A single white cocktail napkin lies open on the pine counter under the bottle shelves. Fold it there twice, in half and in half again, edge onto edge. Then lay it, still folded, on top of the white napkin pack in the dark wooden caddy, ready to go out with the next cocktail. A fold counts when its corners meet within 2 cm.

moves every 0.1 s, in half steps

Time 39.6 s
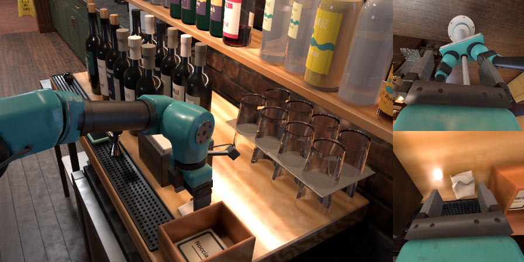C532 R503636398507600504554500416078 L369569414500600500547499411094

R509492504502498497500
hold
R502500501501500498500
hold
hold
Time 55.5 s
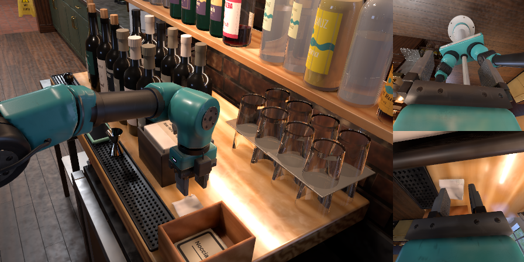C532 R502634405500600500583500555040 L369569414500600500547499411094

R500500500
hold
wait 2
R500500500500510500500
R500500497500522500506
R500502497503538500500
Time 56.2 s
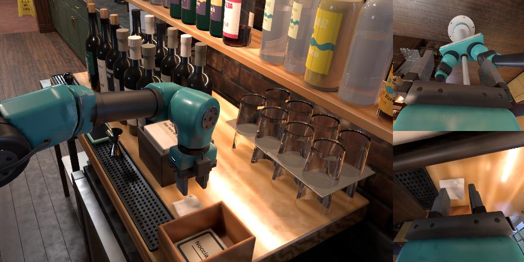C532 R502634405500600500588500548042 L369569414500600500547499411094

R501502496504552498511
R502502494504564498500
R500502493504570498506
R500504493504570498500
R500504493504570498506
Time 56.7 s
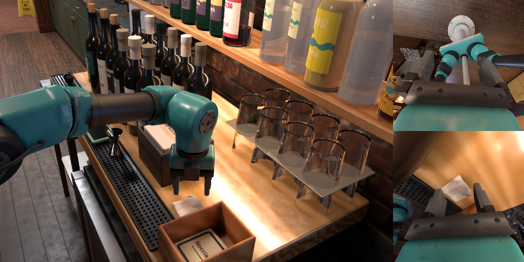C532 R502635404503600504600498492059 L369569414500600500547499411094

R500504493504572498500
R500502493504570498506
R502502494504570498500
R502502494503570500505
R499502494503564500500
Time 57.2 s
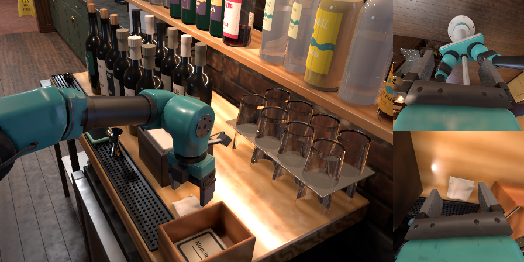C532 R503636402507600505573498432076 L369569414500600500547499411094

R499504494504558498500
R501502496504540498500
R501500498503524500500
R500500500500514500500
R498500499500510500503
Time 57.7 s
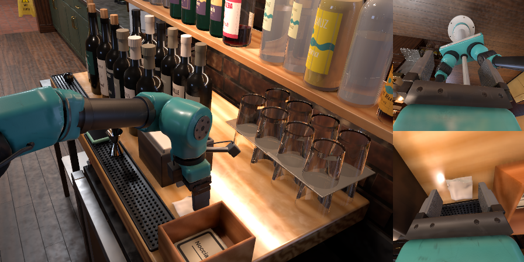C532 R503636401509600504546500411076 L369569414500600500547499411094

R500500497500506500500
R501500498
hold
hold
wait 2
R495512496
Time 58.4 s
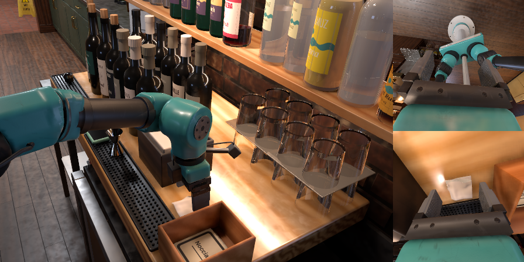C532 R503636401509600504543500410079 L369569414500600500547499411094

R492524494
R495526496
R498524499
R500524500
R500520500
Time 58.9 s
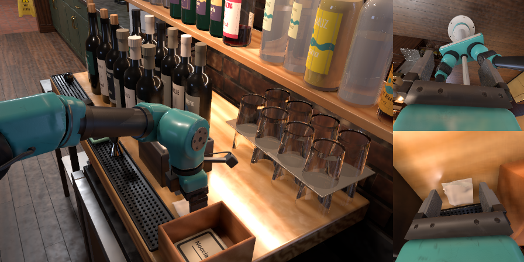C532 R502643400509600504543500410079 L369569414500600500547499411094

hold
hold
R500500500500500500476
hold
hold
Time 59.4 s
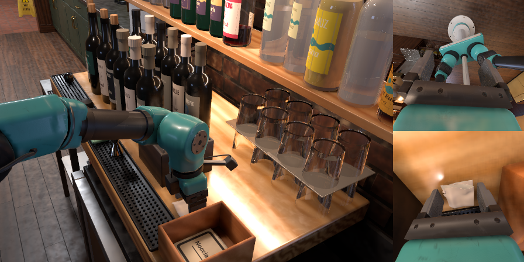C532 R502644400509600504543500410067 L369569414500600500547499411094

hold
hold
hold
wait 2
R499484502
R496464502
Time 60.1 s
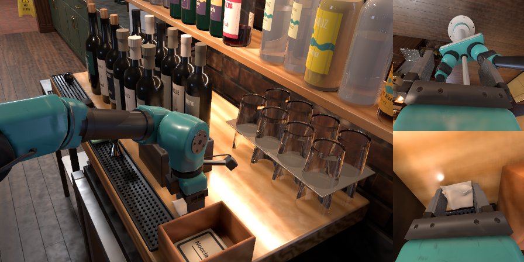C532 R502643400509600504543500410055 L369569414500600500547499411094

R493438502
R494420505
R491406508
R490404513
R488408529500498500500
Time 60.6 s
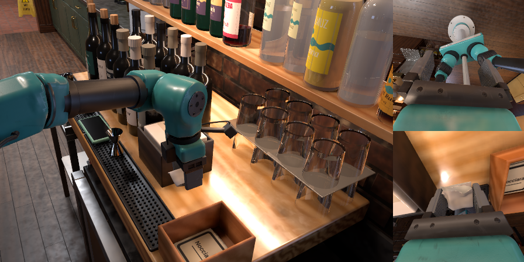C532 R499621402509599504543500410055 L369569414500600500547500411094

R488422549500496500500
R489452574500492500500
R490480593500490500500
R489496604500490500500
R488500602500492500500
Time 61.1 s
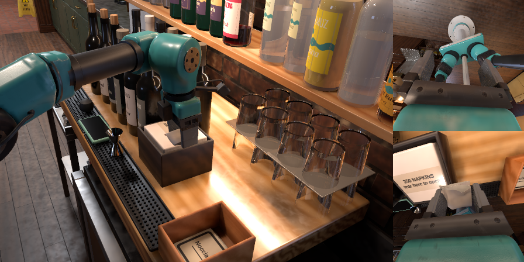C532 R496609422509599505549500413055 L369569414500600500547500411094

R489508592
R487514580500496500500
R489514562
R492512544
R496506522
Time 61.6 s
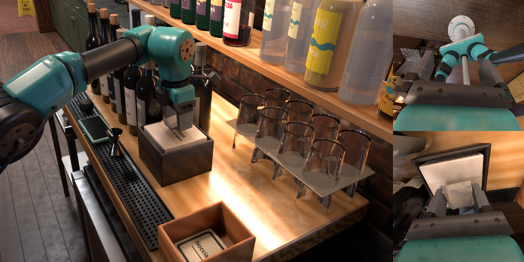C532 R493612442508600505552500415055 L369569414500600500546500411094

hold
hold
hold
R500512500
R498524499
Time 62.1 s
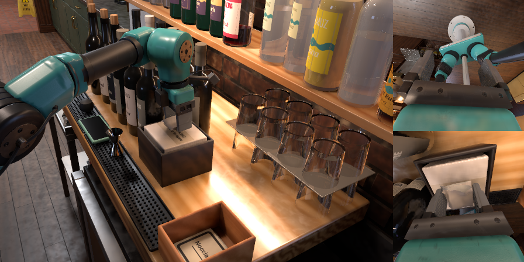C532 R493614443508600505552500415055 L369569414500600500547499411094

R500526497
R500520497501502498521
R500512500
R500504500500500500500
hold
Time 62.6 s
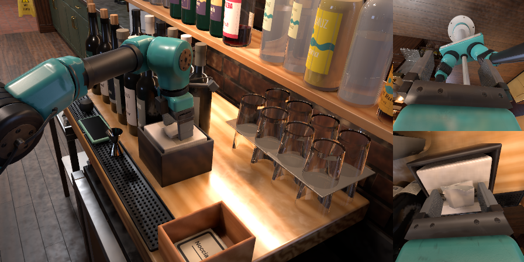C532 R493618442509599505551500414074 L369569414500600500547499411094

hold
hold
hold
hold
hold
R497486500
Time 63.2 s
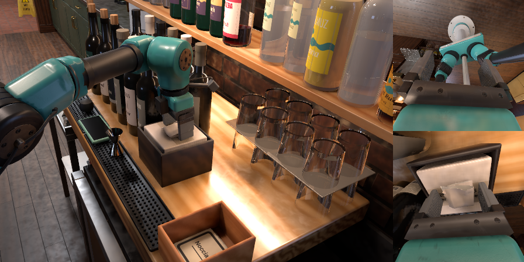C532 R493618442509599505551500414076 L369569414500600500547499411094

R496472499
R496462499
R497458498
R497466498
R498478499
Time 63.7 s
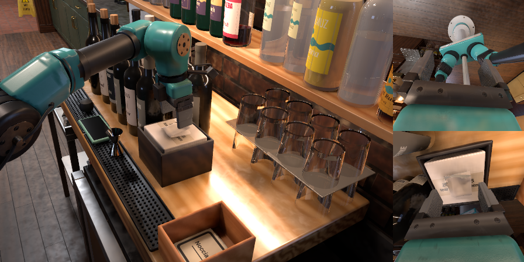C532 R492609442509599506551500414076 L369569414500600500547499411094

R500488500498500499500
hold
hold
hold
R502502501499484502494
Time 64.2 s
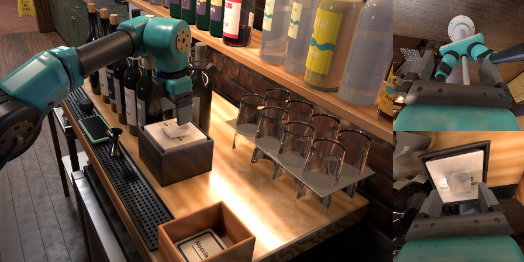C532 R492607442509599505552499414076 L369569414500600500547499411094

R503502500498466503483
R504502498495448504500
R505502496494436505481
R505502496494430505500
R504502498494428505486
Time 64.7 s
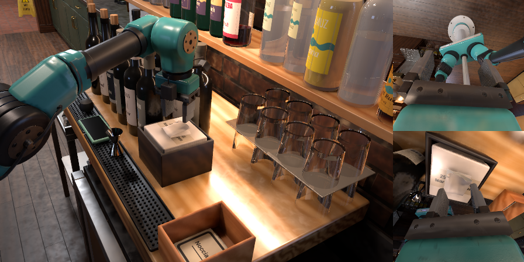C532 R493607441503600503589499455043 L369569414500600500547499411094

R503502502494428505500
R504504505495426504485
R500506510496428502500
R498506513497428500485
R497506518499430502500
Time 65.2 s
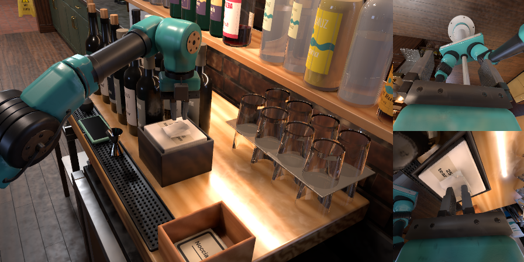C532 R493609443500600500599500516015 L369569414500600500547500411094

R497502518500436500494
R498504516500454500500
R498502509500470500500
R500502503500486500500
hold
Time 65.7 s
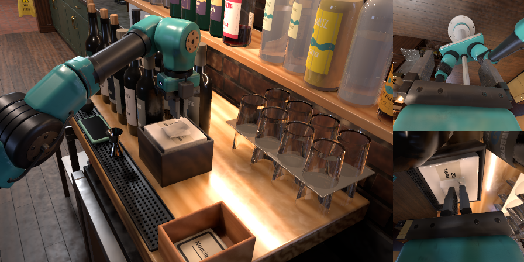C532 R493609446500600500585500552008 L369569414500600500546499411094

hold
R500514500501500498500
R500528500502500497500
R501528498502500497500
R500524500
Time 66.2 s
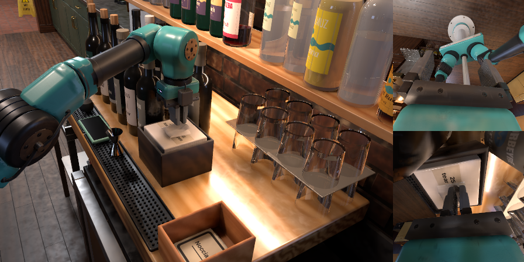C532 R493614446502600501585498552008 L369569414500600500546499411094

R500518500
R500520503
R500518503
R499514502
R499508502
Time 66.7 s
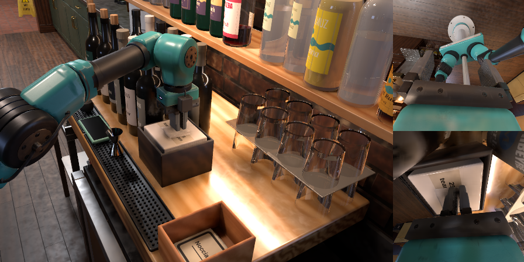C532 R493618446502600501585498552008 L369569414500600500547499411094

hold
hold
hold
R502504501500500500504
R503504502500500500508
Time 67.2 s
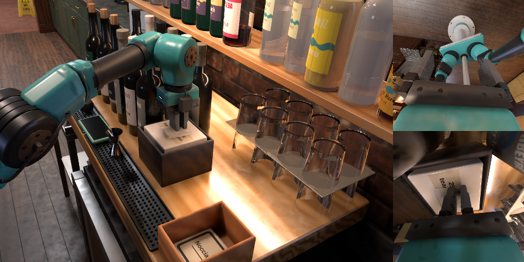C532 R493618447502600501585498552016 L369569414500600500547499411094

R505504504
R505506504500500500505
R505504504
R505504504500500500504
hold
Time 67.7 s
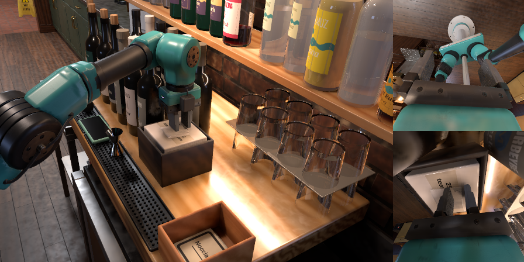C532 R494618447502600501585498552025 L369569414500600500547499411094

R503504502
R503504502
R503500502
R502488501
R502474501500500500516
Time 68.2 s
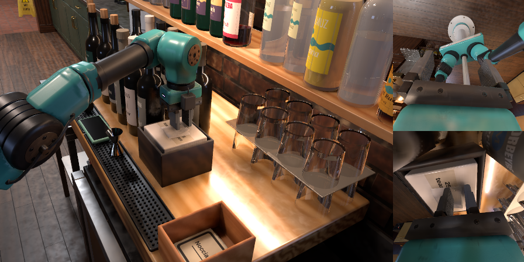C532 R494616447502600501585498552025 L369569414500600500547499411094

R498468499
R496472495500500500530
R494474491499500502500
R496478492498500503521
R496484495
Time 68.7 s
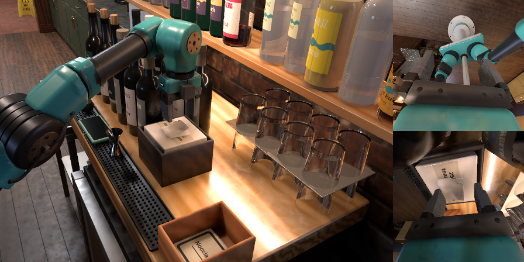C532 R494610446501600500585499552061 L369569414500600500547499411094

R496488495
hold
hold
R500500500
hold
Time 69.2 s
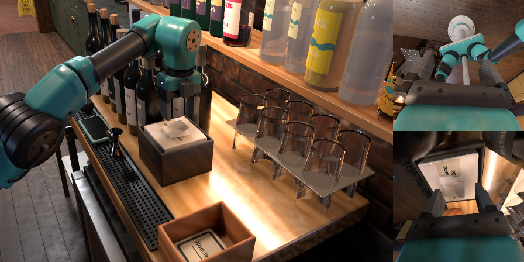C532 R493608445500600500585500552064 L369569414500600500547499411094

R500498497500504500505
R497494490500518500500
R496486479500534500513
R490480470500552500500
R484478465500566500505
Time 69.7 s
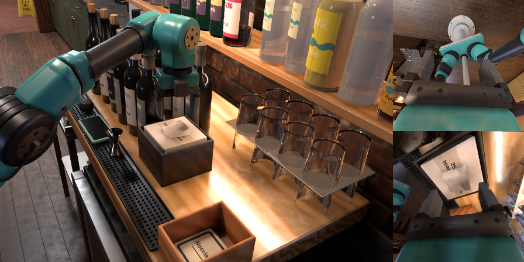C532 R491605440500600500597500523081 L369569414500600500547499411094

R476476462500572500500
R471478466500574500504
R466482469500574500500
R461484468498574499504
R460484470498572499500
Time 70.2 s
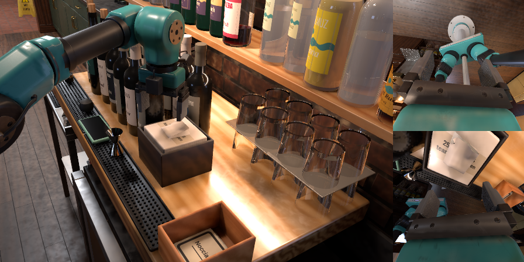C532 R483600431501600499589499455090 L369569414500600500547499411094

R459486471500572500503
R462488474500568500500
R467488477500560500500
R476490485500544500500
R484494491500526500500
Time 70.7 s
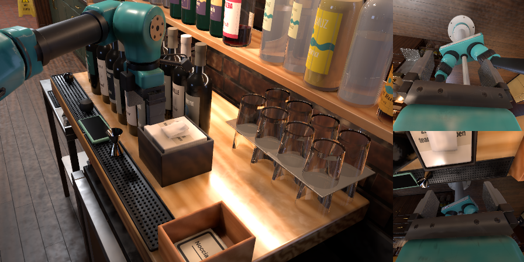C532 R474597426501600500556499417093 L369569414500600500547499411094

R494498495500512500500
R498500499
hold
hold
hold
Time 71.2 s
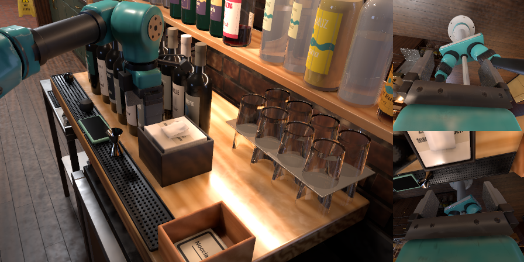C532 R473597425500600500551499414093 L369569414500600500547499411094

hold
hold
hold
hold
hold
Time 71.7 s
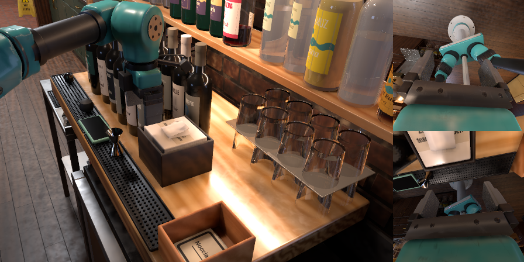C532 R473597425500600500552499414093 L369569414500600500547499411094

done
